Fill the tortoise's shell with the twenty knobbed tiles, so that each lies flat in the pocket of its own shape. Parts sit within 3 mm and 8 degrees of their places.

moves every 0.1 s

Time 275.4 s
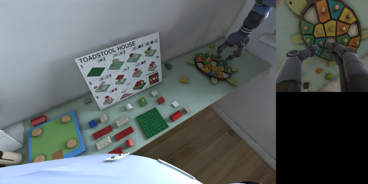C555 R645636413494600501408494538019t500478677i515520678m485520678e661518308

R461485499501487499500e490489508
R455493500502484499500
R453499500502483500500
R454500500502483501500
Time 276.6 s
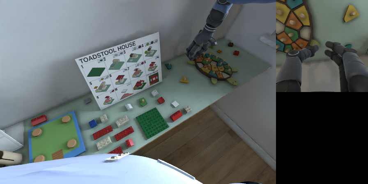C555 R591634414492600504407494464018t500479676i515520678m485520678e647509320

R456499499502482502500e485499512
R456499499502482502500
R454499499502483502500
R454499499502484502500e480500516
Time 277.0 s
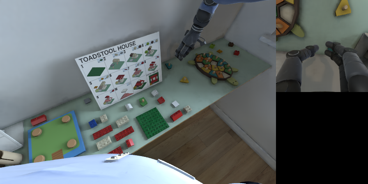C555 R573633414488599505420493441018t500479676i515520678m485520678e640508325

R458502499501485502500
R464506499501488502500
R475510500501491501500
R485512500501494501500
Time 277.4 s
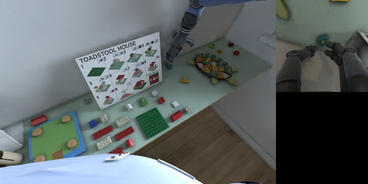C555 R558637414485599503432493427018t500479676i515520678m485520678e633509331

R492510499501497501500
R496508499
R498505499
R499503499
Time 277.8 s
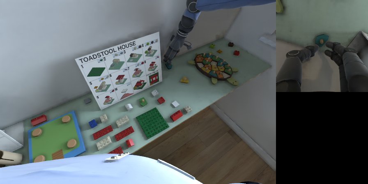C555 R556641414485599504434493425018t500479676i515520678m485520678e632512333

R499501500
R499500500
hold
hold
R499499499
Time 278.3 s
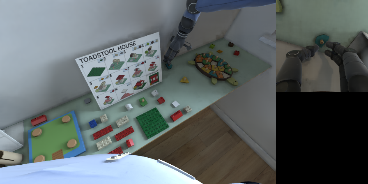C555 R556642414484599504434493425018t500479676i515520678m485520678e632512333

R499501499
R499504498
R499507498e497504503
R499508499
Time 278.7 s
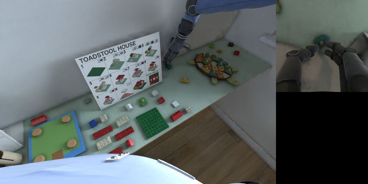C555 R556644414484599504434492425018t500479676i515520678m485520678e632513333

R499508499
R499507499
R499505499
R499503499
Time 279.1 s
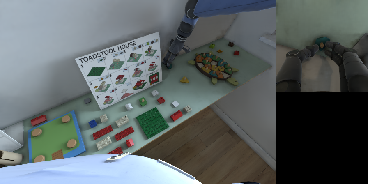C555 R556647414484599504434492425018t500479676i515520678m485520678e632514334

hold
hold
Rt500503500i500496500m500496500
Rt500504500i500495500m500495500
Rm500495500
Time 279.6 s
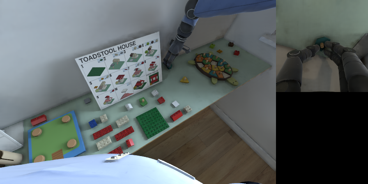C555 R556647414485599504434493425012t500482676i515516678m485516678e632515334

Rt500504501i500495500m500495500
Rt500504501i500495500m500495500
Rt500504500i500495500m500495500
Ri500500499m500495500
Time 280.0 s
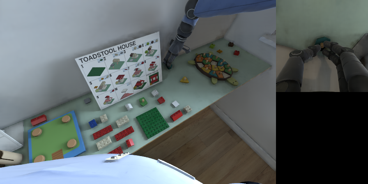C555 R556647414485599504434493425004t500485677i515513679m485511678e632515334

Rt500502499i500498499m500499499
Rt500504498i500496498m500499498
Rt500507497i500493498m500497498
Rt500508497i500492497m500496498
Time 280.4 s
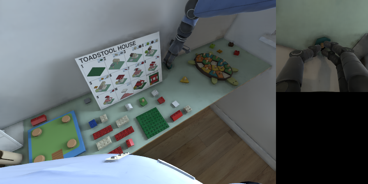C555 R556647414485599504434493425001t500487676i515513678m485508676e632515334

Rm500497499
hold
Rt500506498
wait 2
R499494499
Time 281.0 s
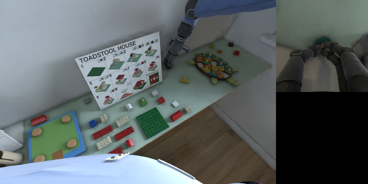C555 R556647414484599504434492425000t500487676i515513678m485506676e632515334

R499489499
R499483500
R500478500
R506472500500501500500
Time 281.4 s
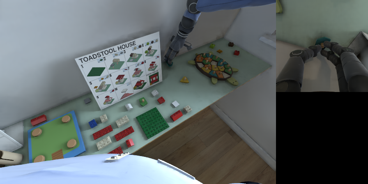C555 R556640414484599504434493425000t500487676i515513678m485506676e633511332

R514470499500502500500
R527476499500504500500e513488487
R537487499499505500500
R542495499499505500500
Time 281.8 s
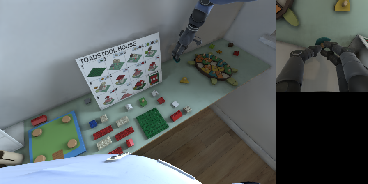C555 R569633414484599505430492429000t500487676i515513678m485506676e639507326

R543499498500505499500
R542497499500505499500e519502484
R541496499500505500500
R542497499500505500500
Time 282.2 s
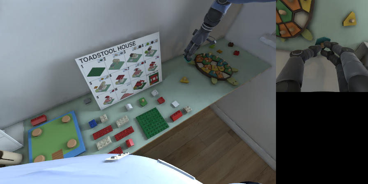C555 R588632414484599506425492435000t500487676i515513678m485506676e648507318

R543499499500505499500
R543499499500505499500e519513487
R541500498500504499500
R532507498500503499500
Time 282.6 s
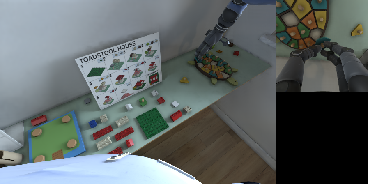C555 R606633413485599507421492439000t500487676i515513678m485506676e656511311

R523513499500502499500
R512515499
R505513499500501500500
R501510499
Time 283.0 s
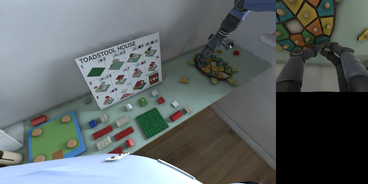C555 R611639413485599506420492441000t500487676i515513678m485506676e659515310

R500507499
R499503500
R499501500
R499500499
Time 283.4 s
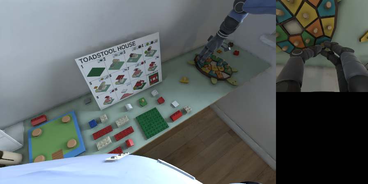C555 R611641413486599507420492441000t500487676i515513678m485506676e659517311

hold
hold
hold
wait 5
R498499500500499500500
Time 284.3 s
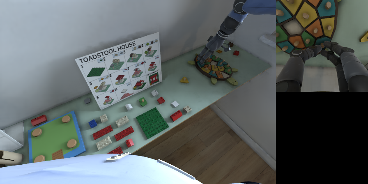C555 R611641413486599507420492441000t500487676i515513678m485506676e659517311

R498499501499498500500
R499499501499497500500
R499500501499497500500
R499500499499498500500
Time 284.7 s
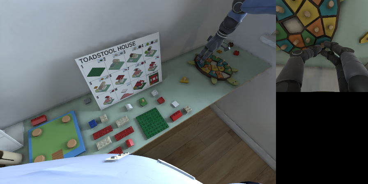C555 R611642414485599505422491438000t500487676i515513678m485506676e658517312

R499500499
R499500499
R499500499
R499500499
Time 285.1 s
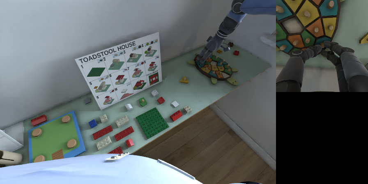C555 R611643414485599504422491438000t500487676i515513678m485506676e657517313

R499500499
R499500500
R498500500
R498500499
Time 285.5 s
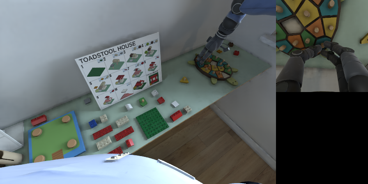C555 R611643414485599504422491438000t500488676i515514678m485506676e657517313

R499501499t500505498i500491497
R499501499
R499500499
R499499500
R499500500
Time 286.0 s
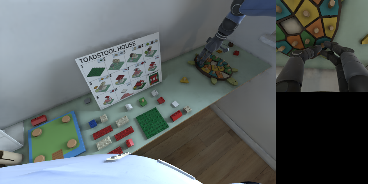C555 R611644414485599504422491438000t500488676i515514678m485506676e657518313

Rt500504499m500501501
R499500499t500504498m500500501
R499499499t500505498m500499500
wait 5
Rt500502499i500495498
Rt500501500i500499500
Rt500498500i500502500m500502500
Rt500497500i500503500m500503500
Rt500496500i500504500m500505500
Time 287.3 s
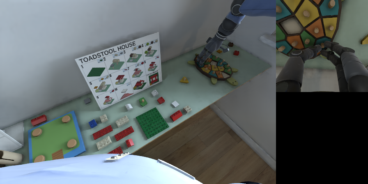C555 R611644414485599504422491438002t500486676i515516678m485507676e657518313

Rt500493501i500506500m500510501
Rt500491501m500510502
Rt500491501i500502500m500508502
R499499500t500492501i500499500m500505501
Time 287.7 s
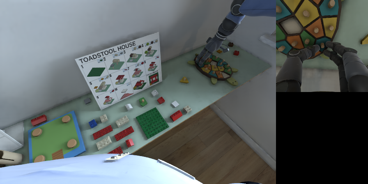C555 R611644414485599504422491438016t500480676i515521679m485517677e657518313

Rt500494501
Rt500495501
Rt500501500
Rt500501501
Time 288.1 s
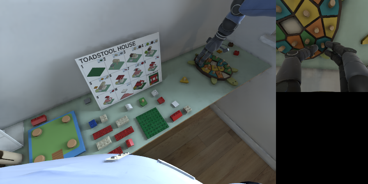C555 R611644414485599504422491438021t500476676i515520678m485519678e657518313

Rt500502501
hold
Rt500502500
hold
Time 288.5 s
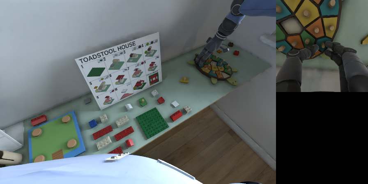C555 R611644414485599504422491438018t500478677i515520678m485519678e657518313

hold
hold
R499494499
R498488499
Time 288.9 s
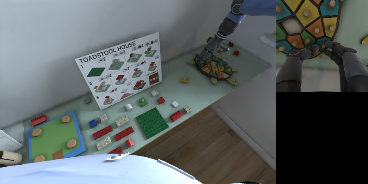C555 R611643414485599504422491438018t500479677i515520678m485519678e657518313

R498482498500499500500
R496479495500498499500
R488477488499494498500
R479478481499489498500
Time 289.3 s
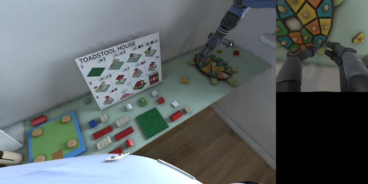C555 R608635411486599503426492433018t500479677i515520678m485519678e657513311

R472486475499485497500
R469495472499484496500e492487503
R468500472499484496500
R469500473499483497500
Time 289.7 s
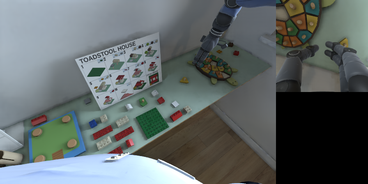C555 R596633399492600500444495417018t500479677i515520678m485519678e655507311

R471500473500483497500
R471499473500483497500e490490505
R470499472500483497500
R469499472500484497500
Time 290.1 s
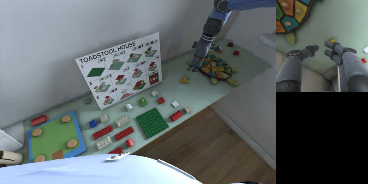C555 R583634388496600499466498406018t500479677i515520678m485519678e651502313

R473504474500486497500
R477508479500489498500
R484511486500492499500e493503508
R491512492500495499500
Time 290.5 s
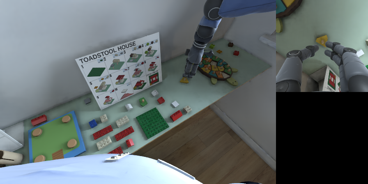C555 R575637380500600499481499402018t500479677i515520678m485519678e647501316

R496510496500497500500
R499508497
R500504499500500500500
R499502499
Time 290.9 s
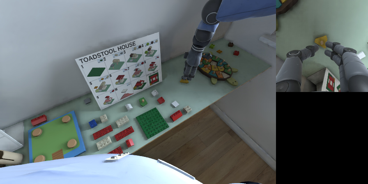C555 R575641380500600499482499402018t500479677i515520678m485519678e647503317

hold
hold
hold
R499502500
R499506500
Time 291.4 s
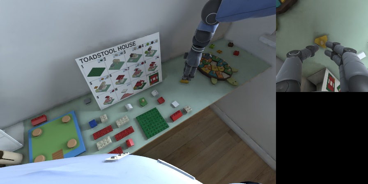C555 R575642380500600499482499402018t500479677i515520678m485519678e647503318

R499509499
R500509499
R499508499
R499507499
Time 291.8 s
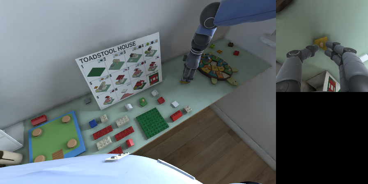C555 R575646380500600499482499402018t500479677i515520678m485519678e647506319

R499505499
R499503499
hold
R499500500
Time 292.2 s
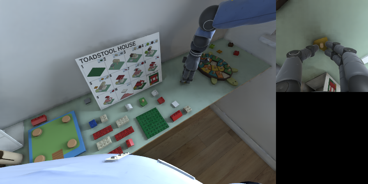C555 R575648380500600499482499402018t500479677i515520678m485519678e647508319

Rt500505500i500495500m500497501
Rt500506500i500494500m500496501
Rt500506500i500494500m500495500
Rt500506500i500494500m500494500
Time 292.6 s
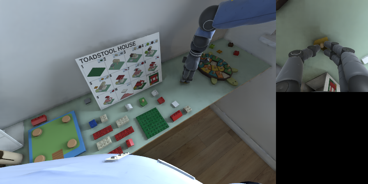C555 R575648380500600499482499402008t500484677i515515679m485516679e647508319

Rt500506500i500494500m500494500
Rt500501499i500499499m500494499
Rt500503499i500496499m500497500
Rt500506498i500494498m500498499
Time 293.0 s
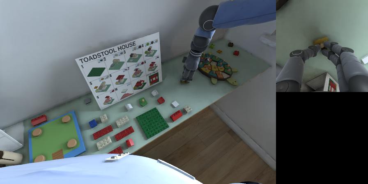C555 R575648380500600499482499402003t500486677i515514679m485510678e647508320

Rt500509497i500492497m500497498
Rt500510496i500491496m500496497
Ri500490496
hold
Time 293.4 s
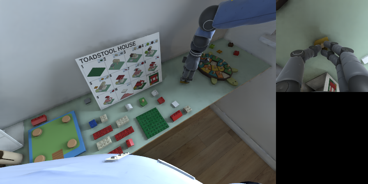C555 R575648380500600499482499402000t500488677i515513679m485506676e647508320

Rm500499500
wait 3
R499494499
R499488499e499493497
R498481499
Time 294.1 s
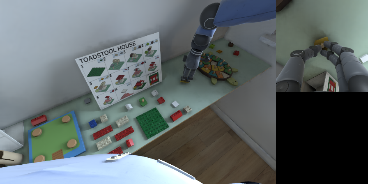C555 R575645380500600499482499402000t500488677i515514679m485505676e647506319

R500476500500499500500
R508471501500496500500
R517470502500494500500
R530478503500492500500e521504481
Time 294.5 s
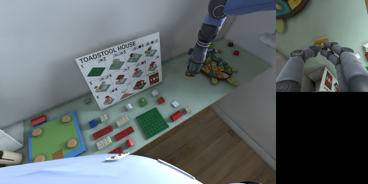C555 R581634381500600500489500401000t500488677i515514679m485505676e649500313

R539490504499491500500
R544498504499490500500
R544498505500489499500
R543497504501489499500
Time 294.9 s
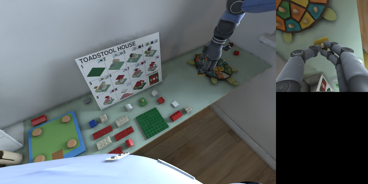C555 R599633383499600499504499400000t500488677i515514679m485505676e658503304

R543498504500489499500e522517482
R544498504500489499500
R544499505500489500500
R543498505500489500500
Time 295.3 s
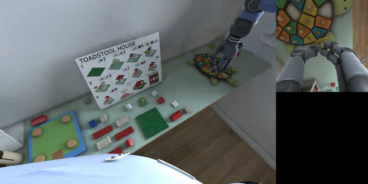C555 R618633385499600499521499402000t500488677i515514679m485505676e666507297

R543498505500489499500
R543498505501490499500
R542499505501491499500
R535506504500492499500
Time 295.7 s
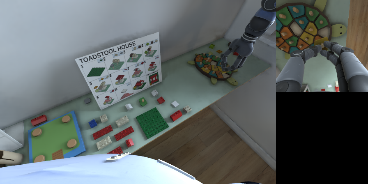C555 R637633387499600499535499406000t500488677i515514679m485505676e670508291

R526513502500494499500e508520498
R515516501
R507514499
R500509500
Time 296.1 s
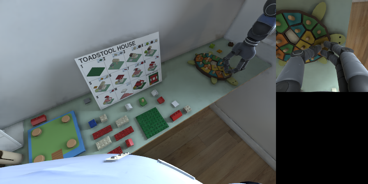C555 R643639388500600499539499408000t500488677i515514679m485505676e672514290

R499506499
R499504499
R499503499
R499501499500499500500
